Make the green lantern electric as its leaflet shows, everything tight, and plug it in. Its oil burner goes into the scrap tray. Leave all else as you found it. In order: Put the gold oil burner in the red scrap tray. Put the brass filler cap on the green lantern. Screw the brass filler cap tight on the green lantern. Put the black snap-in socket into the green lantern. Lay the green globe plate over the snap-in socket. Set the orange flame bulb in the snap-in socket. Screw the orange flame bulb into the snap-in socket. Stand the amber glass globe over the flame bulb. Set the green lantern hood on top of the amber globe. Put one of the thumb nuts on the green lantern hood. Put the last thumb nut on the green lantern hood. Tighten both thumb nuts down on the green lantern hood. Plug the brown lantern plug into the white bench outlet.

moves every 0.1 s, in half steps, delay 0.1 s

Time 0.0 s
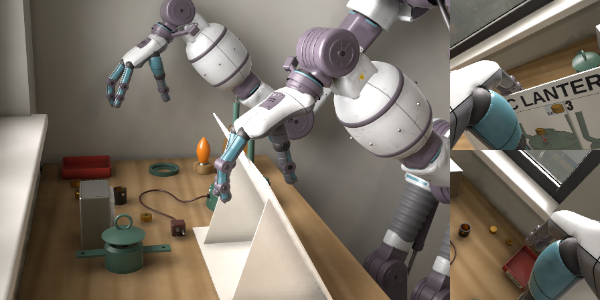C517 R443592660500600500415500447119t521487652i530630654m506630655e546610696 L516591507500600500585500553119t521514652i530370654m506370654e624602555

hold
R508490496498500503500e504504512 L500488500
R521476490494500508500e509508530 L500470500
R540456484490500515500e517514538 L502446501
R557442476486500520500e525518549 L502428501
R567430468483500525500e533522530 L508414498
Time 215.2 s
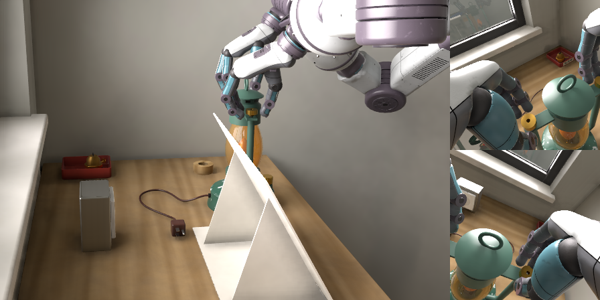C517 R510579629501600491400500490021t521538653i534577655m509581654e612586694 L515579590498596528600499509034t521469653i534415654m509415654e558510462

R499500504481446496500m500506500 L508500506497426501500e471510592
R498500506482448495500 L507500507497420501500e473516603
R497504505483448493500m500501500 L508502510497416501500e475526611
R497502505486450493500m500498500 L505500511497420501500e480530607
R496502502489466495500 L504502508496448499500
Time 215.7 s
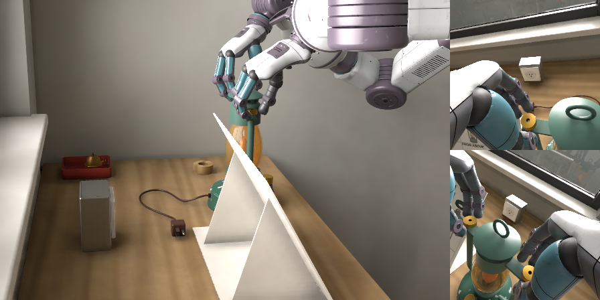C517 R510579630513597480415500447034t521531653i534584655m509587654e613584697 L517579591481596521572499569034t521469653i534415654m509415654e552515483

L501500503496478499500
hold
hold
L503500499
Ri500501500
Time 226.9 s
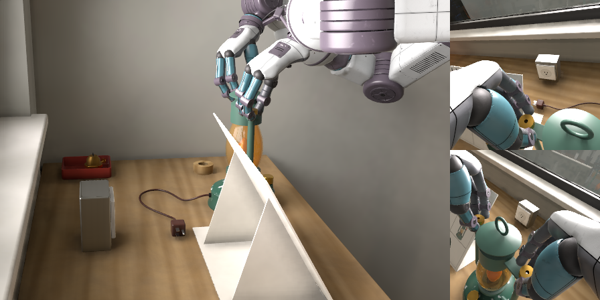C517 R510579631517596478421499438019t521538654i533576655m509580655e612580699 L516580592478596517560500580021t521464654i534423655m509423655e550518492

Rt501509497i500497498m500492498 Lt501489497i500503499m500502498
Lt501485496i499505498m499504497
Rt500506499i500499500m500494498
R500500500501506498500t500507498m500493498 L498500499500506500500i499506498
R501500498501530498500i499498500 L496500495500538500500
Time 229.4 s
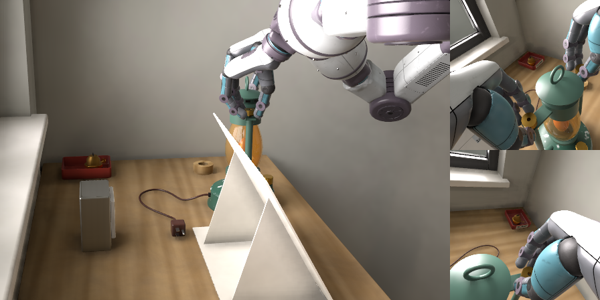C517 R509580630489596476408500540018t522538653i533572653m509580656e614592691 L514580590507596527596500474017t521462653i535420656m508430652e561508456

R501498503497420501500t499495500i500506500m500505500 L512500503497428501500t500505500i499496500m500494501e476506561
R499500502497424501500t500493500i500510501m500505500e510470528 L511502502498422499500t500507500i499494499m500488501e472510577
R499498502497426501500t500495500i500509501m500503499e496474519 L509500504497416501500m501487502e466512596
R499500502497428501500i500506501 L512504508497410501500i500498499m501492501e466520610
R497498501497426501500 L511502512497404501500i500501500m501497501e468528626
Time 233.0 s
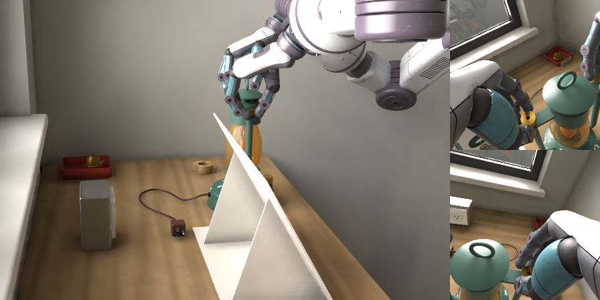C517 R510579630495596472401500517015t522540653i533571653m509579655e620586698 L515580591501597526600501493014t522458652i534417655m508429653e558509461

R501502496503586499500 L494502501504556498500t501491498i499510498m500501500e514488473
R501502496503558499500m499489496 L497502501503534499500t501493498i499509498m501500500
L499500502503514499500t500491498
Rt501509498
Lt500490497i498509498
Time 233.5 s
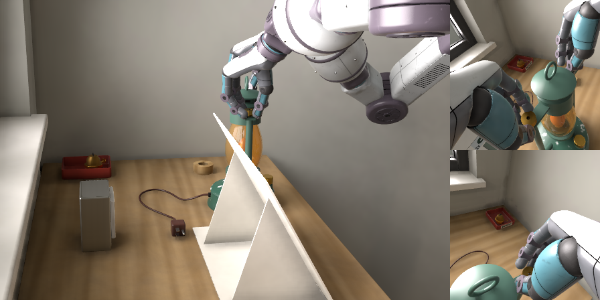C517 R509579630480596479425499566014t521541653i533570653m510580656e611593687 L514580590512596524589500455013t522458652i534418655m509431652e561506455

Li498510498m500500501
Rt500505499m500495498 Lt500495499i499505499
R501502498499502497500t499500500m500500501 Lt501500500i501500500m500500499
R500502500499482497500t500499500i500501500m500501500 L502502501500490500500t500501500i501499500m500499500
R500502500499446497500 L504502501498468499500
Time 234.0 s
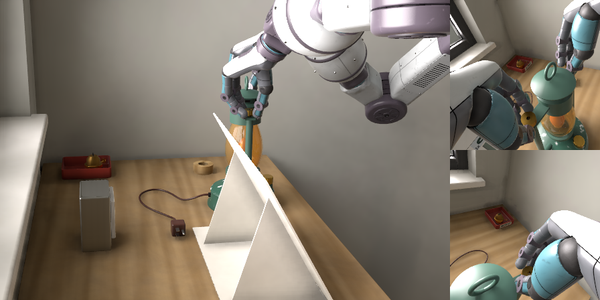C517 R509579630481596479425500566015t521541653i533570653m510582656e610592687 L514580590512596525590500456014t522459653i534417655m509431652e561506455

R501502503500418500500t500499499i500502500m500501499 L507500500500448500500t500501500i500499500m500498501
R503500507499412502500t500498500i500502500 L508500503500436500500t500501500m500498500e485514533
R501498506497418501500t500494500i500506501m500505500 L508500503500430500500t500506500i499495499m500494500e477510552
R499498504497422501500t500491500i500510501m500505499 L506500502497424501500t500508500i499494499m500486501e472506570
R498500503497424501500t500493500i501510501m500503499e503472524 L505502503497416501500t500508501i499496500m500485502e468512587
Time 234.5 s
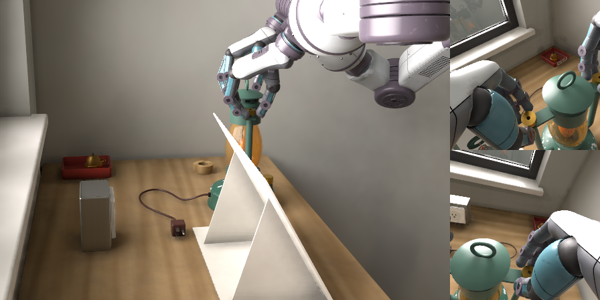C517 R510579630499597474400500506024t522536653i533575654m510585656e619584700 L515580590500596529600499503023t521462653i534414655m509426652e559510460

R498498503497426501500m499499499 L505498506497412501500i500499500m500490502e467512606
R498500503496428499500i500503501 L508500510497406501500i500502500m500498501e468520618
R498498503496426499500i500502500 L507500512497402501500t500501500i500503500e471530628
R498496503497440501500i500501500 L507500512496420502500i500503500e480528607
R497498501497468501500 L504502505494456501500
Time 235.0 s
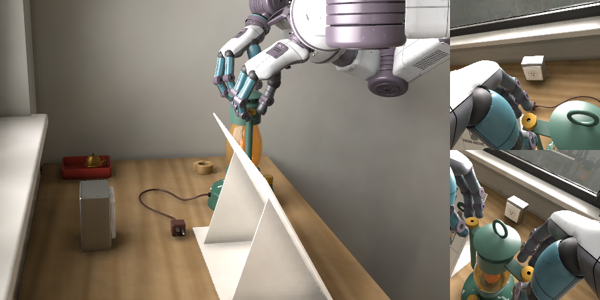C517 R511579631515596478417500445034t521531653i534584654m509585654e615577703 L516580592480596521569498573035t521469653i534413655m509415654e551515484

hold
L501496496i500501500
hold
hold
L499502502500500500500
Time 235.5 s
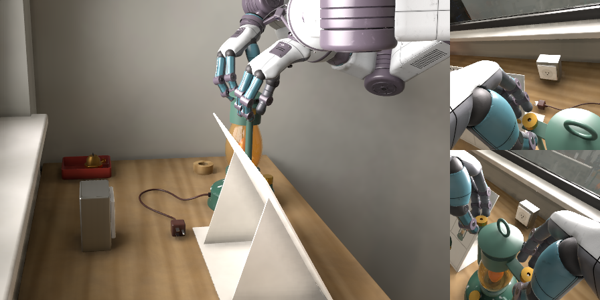C517 R511579630517596478421500438034t521531653i534585654m509585654e613576703 L516579591478596516560500580034t521469653i534415655m509415654e550517492

hold
hold
Rt500503500i500497500m500497500 Lt500496500i500504500m500503500
Rt500506500i500494500m500493500 Lt500493500i500507500m500507500
Rt500509500i500491500m500490500 Lt500490500i500510500m500509500
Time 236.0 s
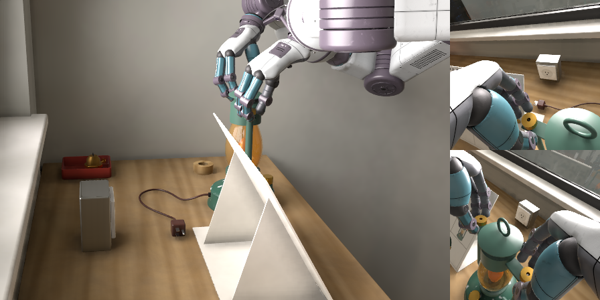C517 R510579631517596478421499438031t521532653i534583654m509584654e613576703 L516580592478596516560500580030t521467653i534417655m509416654e550517492

Rt500501500i499500500m501500500 Lt500495500i500506500m500505500
Rt500503499i500499499m500499499 Lt500496500i500500499m500505500
Rt501507498i500498499m500497498 Lt500497499i499504499m500501500
Rt501508498i500495499m500495498 Lt501492498i499506499m500502499
Rt500503499i500498500m500498499 Lt501488496i499510498m500503498
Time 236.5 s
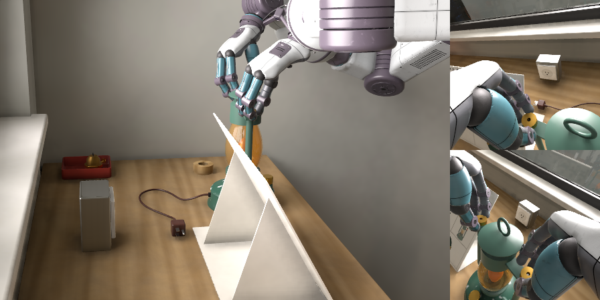C517 R510579631517596478421500438019t522538652i534577654m509579654e613576703 L516580592478596516560500580018t521461654i534421655m509425654e550517492

R500500500500516500500 L498500499500520500500t501488496m500504498
R501500498500542500500 L495500494500558500500t502488497i498511497m500504499e511474427
R502500497501564498500t500503500 L492500490500586500500e521466391
R502500497502572501500t500505500m500497500e536520500 L493500488501594498500e528472381
R502502497502572501500t501506499i500499500m500496499e526526491 L491500492503592499500t504488497e532482389
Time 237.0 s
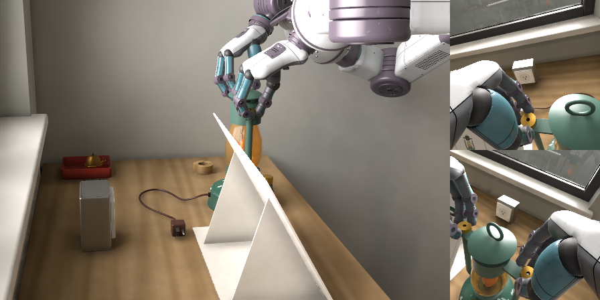C517 R510579630510596474406500466019t521538652i534576654m509580654e617577704 L516580591486596523587501549014t520459653i534421656m509429653e552513481

R501504498500574500500t501507498m499495498e512530482 L492502494503586499500e533490399
R501502498500576500500t501507498i499498499m499494498e495530475 L491500496503580499500e531490415
R499502497502578501500t501508498i499498499m499493498e479534464 L492502497503574499500e528492434
R499502497503582499500t500508498m500493498 L492502497503568499500e522490450
R499502494501588498500t500509498i500498500 L494502498503562499500e516488465
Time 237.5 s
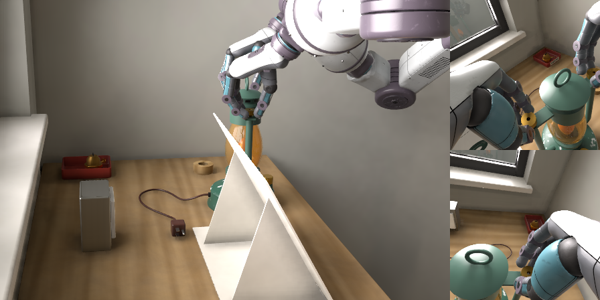C517 R509579630491596473405500531016t522540652i533574653m509579654e620585699 L514580590505597526598500480013t521458653i534421656m509430652e559508460

R501502496501574498500m500492498 L496502499504546498500e509490480
R501502496503540499500 L497502501e505496489
Rm499491497 L500502500501506498500e502502497
Rt500508498i500499500m499490497
L500502500
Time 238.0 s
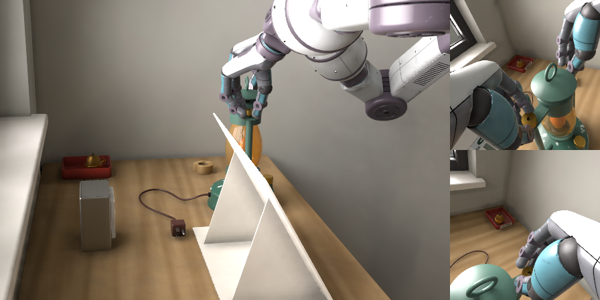C517 R509579630480596479425499566015t522541652i533572653m509580655e611591690 L514580590512596524590500456013t521458653i534420656m509430652e561506455

Rt500506499m500492498 Lt502492498i499509497
R501502498499502497500t500502499m500497499 Lt501497499i500503499
R500502500499496497500t500499500i500501500m500501500 L500502500500498500500t500501500i500499500
R500504500501464498500i500502500 L503502499500480500500m500499500
R502502501500428500500t500499500m500501500 L506502499500458500500t500501500i499499500m500498500
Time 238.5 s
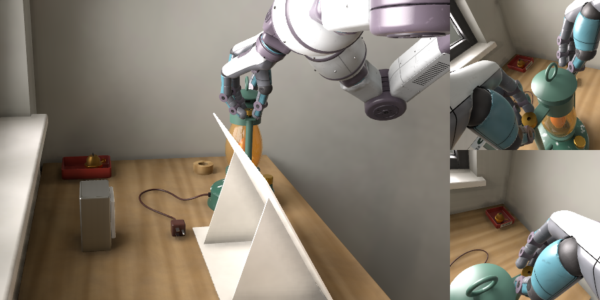C517 R509579630482596479423500564016t522540652i533572653m509581655e610591689 L514580590512596525590500457015t521460653i535419656m509430652e561506455

R502500504498414499500t500499500i500502500m500501500 L509500501500440500500t500501500m500498500e488514525
R501498506497416501500t499496500i500504500m500503500 L509500504500432500500t500503500i499498500m500497500e481510543
R499498504497420501500t499494500i500508501m500505499 L509500504499426502500t500507500i500495499m500491501e476508561
R499498502496422502500t499494500i501509501m500504499 L508502503497422501500t501508500i500495499m500488502e470512576
R498498503496426502500t500495500i501507501m500501499e499474519 L507500505497416501500i500498499m500489502e466512596
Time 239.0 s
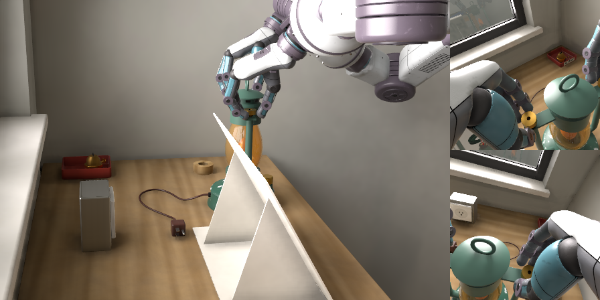C517 R510579630501597474400500499027t522535653i533579653m509586655e620581703 L515580590497596528599500511026t521465653i534415655m509423653e558510462

R499500504497428501500t500497501m500499500e484480509 L507502507498410499500i500501500e466518610
R498498503497428501500e468480500 L507500512497404501500e469524624
R498498503498430499500i500501500e458482493 L507498512497408501500i500501500e476530624
R499500502498454499500e470492491 L506500509494438501500m500501500
Re486498495
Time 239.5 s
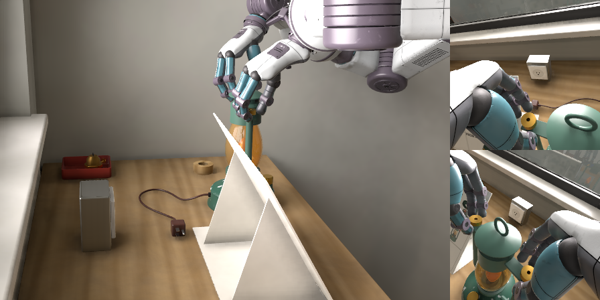C517 R511579631516596479419500441033t521531654i534584654m509586654e615574705 L516580592479596519564499577034t521469653i534415655m509414654e551516487

R499498497498496499500 L501498498497494501500
R502498497
hold
Rt500505500i500498501m500497500 Lt500497501i500504500m500502501
Rt500508500i500495501m500493500 L499502502t500494501i500508500m500506501
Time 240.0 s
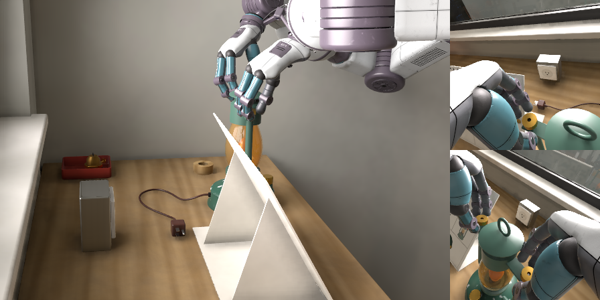C517 R511579631517596478421500438033t521531654i534584654m509585654e613574704 L516579592478596517560500580034t521469653i534415655m509415654e550517492

Ri500491500m500490500 Lt500491500i500510500m500509500
Rt500505500i500494500m500495500 Lt500494500i500501500m500506500
Rt500505500i500494500m500501500 Lt500494499m500506499
Rt500505498i500499499m500498498 Lt500497499i499505499m500501500
Rt501509497i499497498m500495498 Lt500493497i499509498m500502498
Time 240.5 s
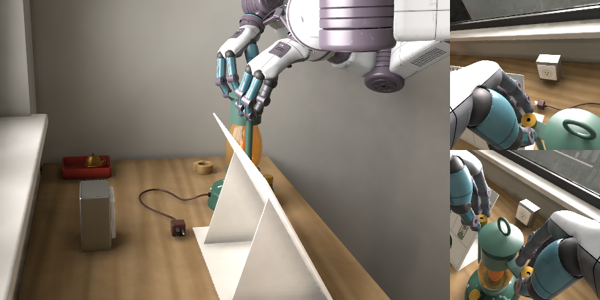C517 R511579631517596478421500438019t521539654i534575655m509580655e613574704 L516580592478596517560500580019t522461654i534419655m509425654e550517493

Rt500506498i500499499 Lt501490497i499511497m500503498
R498500499500516500500t500504499 L499500497500522500500t501490497
R500500500500544500500 L496500495500558500500e511474427
R502500497500564500500 L494498491500586500500t502490498i498510498e520466393
R503500495502572501500t500507498 L492498490500594500500e528470381
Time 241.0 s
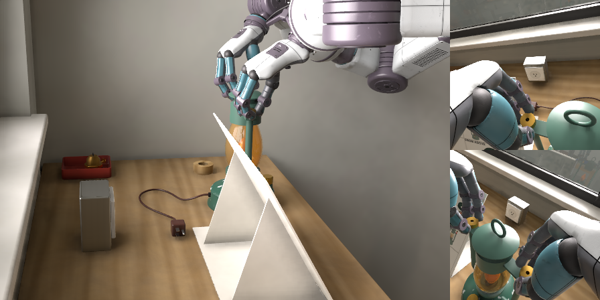C517 R510579631513596475411500454017t522539653i534574654m509579655e616575705 L516580592483596521578501563015t520460652i535422655m509428653e551514487

R502500497502572501500t501508498i499499500m500495498 L491500492503592499500t503489497i498510497m500502499e532480386
R501502498500572500500t502509498m500494498e511530483 L490502493503586499500i498511497e533488399
R501502496500576500500t502510497i499498499m499493497e496538471 L492500494503580499500e531492415
R501500496502578501500t501511497i500497499m499492497e478538461 L491500496503574499500e529492433
R501502496503584499500 L491500496504568498500e522490450
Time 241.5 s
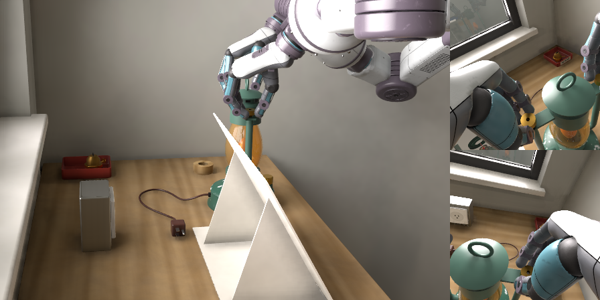C517 R510579630495596472402500518016t522540653i533573653m509579654e621580703 L514580591502597526600500492014t520459653i535421656m509428652e558509463

R499502494503588499500m500492497 L492502497504562498500e516488465
R499500494503574499500 L494500498503546499500
R501500496503540499500
Lt504489497i498512496
hold
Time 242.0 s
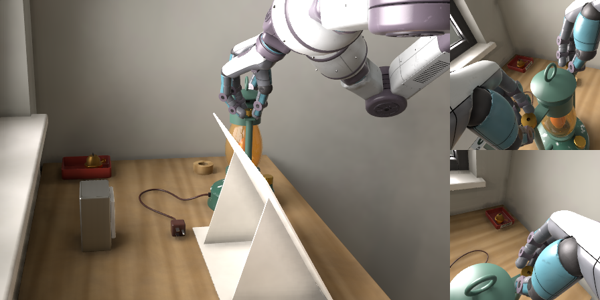C517 R509579630480596479425499566015t521540653i533572653m509580655e611589692 L514580591512596524590500456014t521459653i535421656m509429652e561506455

hold
Lt503493498i498510497m500498501
hold
R499500497 L501500498t503496500i498508498m500497502
R501500496 L502498497500502500500t503494499i498509498m500499501
R501500496498500499500
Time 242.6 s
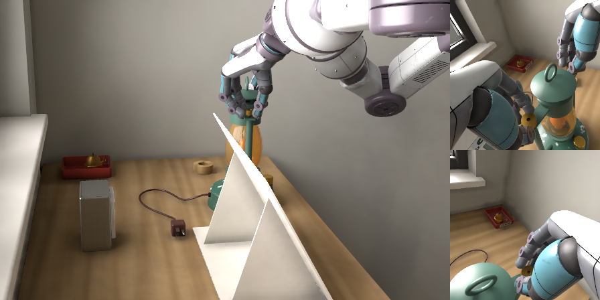C517 R509579630481596480425499566015t521540653i533572653m509580655e610589691 L514580591512596525590500456015t521460653i535421655m509427653e561506455

Lt503492498i498511497m500501499
Rt503510497m499490496 L502500497t503491498m500502499
Lt503490497i498512496m500502499
Rt502509498i500499500m499491497 Lt503491498i498511497
Rt500504499i500499500m500496499 Lt501497499i499504499m500501500
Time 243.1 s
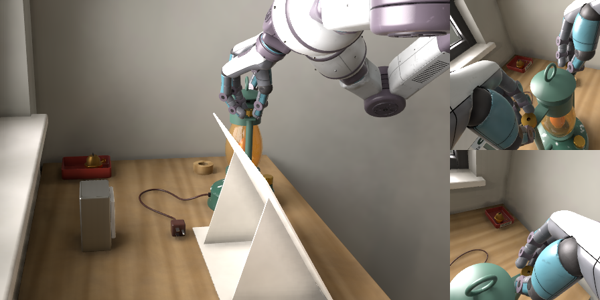C517 R509579630481596479425500566015t521541653i533572653m509580655e610589691 L514580590512596525589500455014t521459653i535421656m509428653e561506455

Rt499500500i500501500m501500500 Lt500501500i499500500m500499500
R501500498500472500500t500499500m500501500 L504500498500482500500i500499500m500498500
R501500498500434500500t500499500i500501500m500501500 L507500497500460500500t500501500m500498500
R502500501500414500500t500498500i500501500 L508500498500442500500t500502500m500498500e489512524
R501498503497414501500t500497500i500503500m500501499 L509498501500436500500t500503500i499499499m500497500e481508538
